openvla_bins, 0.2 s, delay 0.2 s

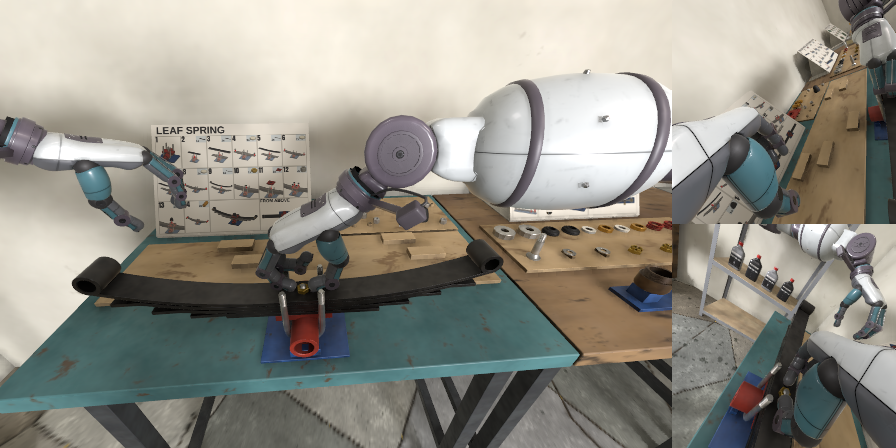R -53 102 413, -7 85 52, -100 -5 -5, 6, tips 24 39 133, 27 77 135, 9 54 93. L -335 -26 482, 19 73 66, -69 57 -45, 57, tips 21 -19 153, 30 -97 155, 6 -96 155. Base. Head -4 31. Camera 396, 0 -86 -52

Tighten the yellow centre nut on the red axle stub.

128 128 128 129 103 114 14 128 128 128 128 128 128 128 128 128 128 128 128 128 128 128 121 128 128 128 128 128 128 128 128 128 128 128 128 128 128
